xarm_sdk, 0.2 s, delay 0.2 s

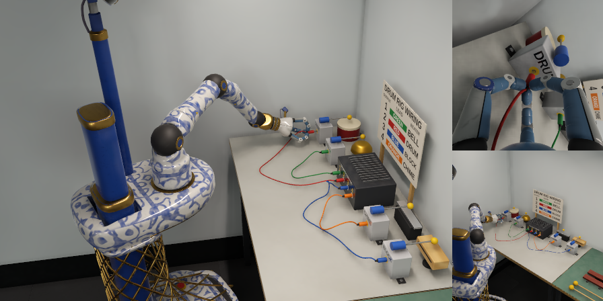R 776 114 44, 84 -40 -37, -20 -86 47, 8, tips 0 -12 132, 10 6 132, -12 5 134. Base. Camera -485 -1413 1188, 41 75 -53, 86 -51 -6
arm.set_servo_cartesian([776.3, 114.3, 44.4, 128.4, -53.5, 32.2])
arm.set_gripper_position(50)
arm.move_thumb(0.0, -11.8, 132.2)
arm.move_index(10.1, 5.8, 131.6)
arm.move_middle(-12.0, 5.2, 133.6)
base.move(0.0, 0.0, 0.0)

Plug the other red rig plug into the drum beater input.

arm.set_servo_cartesian([783.0, 108.5, 43.9, 128.3, -53.5, 32.3])
arm.set_gripper_position(0)
arm.move_thumb(0.0, -5.8, 128.2)
arm.move_index(2.1, 1.7, 126.5)
arm.move_middle(-1.0, 1.0, 126.6)
base.move(0.1, -0.1, 0.0)
